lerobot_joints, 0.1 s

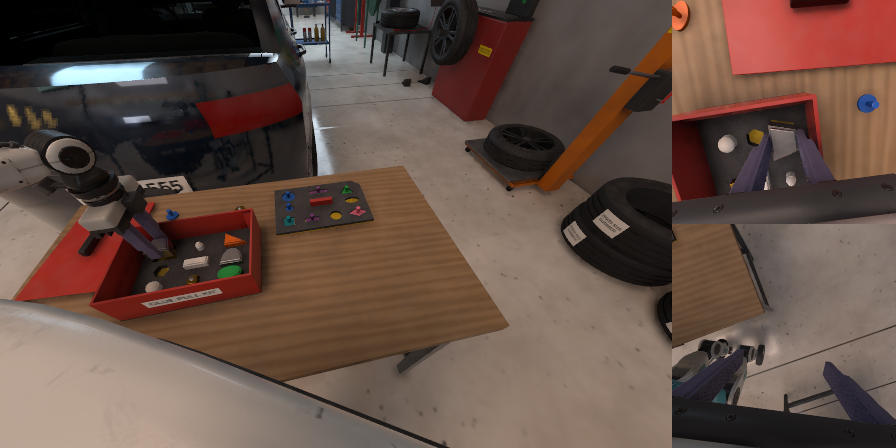R joints -7 114 34 109 -58 104 -148, 337 -380 333, 0 0 -100, 0 -100 0, 128. L joints 91 97 -102 103 87 -79 125, 327 540 55, 0 0 -100, 87 49 0, 40. Torso joints 372. Base. Head 17 49. Camera 145 23 517, 62 19 -76, 30 -96 0
{"right_j1.pos": -7.2, "right_j2.pos": 114.0, "right_j3.pos": 33.7, "right_j4.pos": 109.5, "right_j5.pos": -58.0, "right_j6.pos": 104.0, "right_j7.pos": -147.8, "right_grip.pos": 100, "left_j1.pos": 91.3, "left_j2.pos": 97.2, "left_j3.pos": -102.4, "left_j4.pos": 103.0, "left_j5.pos": 87.4, "left_j6.pos": -79.0, "left_j7.pos": 125.4, "left_grip.pos": 31, "t1.pos": 371.7, "forward.pos": 0.0, "left.pos": 0.0, "turn_left.pos": 0.0, "pan.pos": 17.2, "tilt.pos": 49.3}

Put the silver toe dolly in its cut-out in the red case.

{"right_j1.pos": -7.1, "right_j2.pos": 113.9, "right_j3.pos": 33.6, "right_j4.pos": 109.5, "right_j5.pos": -58.1, "right_j6.pos": 104.0, "right_j7.pos": -147.8, "right_grip.pos": 100, "left_j1.pos": 91.2, "left_j2.pos": 97.1, "left_j3.pos": -102.4, "left_j4.pos": 103.0, "left_j5.pos": 87.4, "left_j6.pos": -78.7, "left_j7.pos": 125.5, "left_grip.pos": 23, "t1.pos": 371.8, "forward.pos": 0.0, "left.pos": 0.0, "turn_left.pos": 0.0, "pan.pos": 17.1, "tilt.pos": 49.3}
